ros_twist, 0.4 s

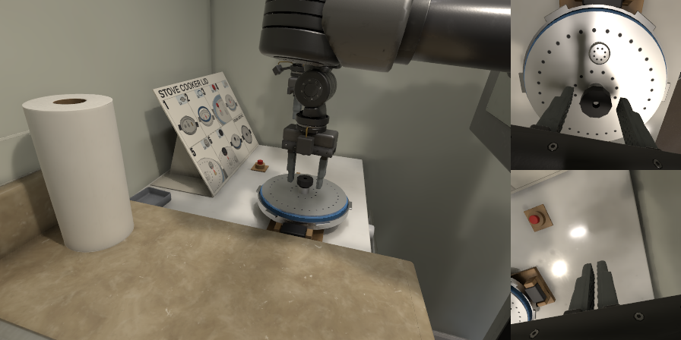R 579 -257 160, 0 0 -100, 0 -100 0, 6. L 469 49 92, -1 0 -100, -100 5 1, 57. Base. Camera 360 645 391, 33 -84 -43, -92 -38 4

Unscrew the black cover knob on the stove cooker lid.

right_twist: {linear: {x: 0.000, y: 0.000, z: 0.000}, angular: {x: 0.00, y: 0.00, z: 0.00}}
right_gripper: {position: 0.008}
left_twist: {linear: {x: -0.002, y: 0.001, z: 0.000}, angular: {x: 0.01, y: 0.00, z: -1.16}}
left_gripper: {position: 0.057}
cmd_vel: {linear: {x: 0.000, y: 0.000}, angular: {z: 0.000}}
